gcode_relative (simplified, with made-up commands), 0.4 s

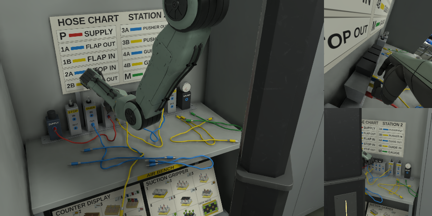R 522 -419 102, 21 -21 -96, -73 -68 -1, 7, tips 22 37 129, 24 75 131, 8 52 88, -13 49 79. Base. Camera -57 642 733, 28 -84 -46, -95 -32 0

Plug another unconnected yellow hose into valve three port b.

G91 G1 X-81.6 Y4.9 Z14.8 A-5.3 B-5.3 C-6.7 S8.2
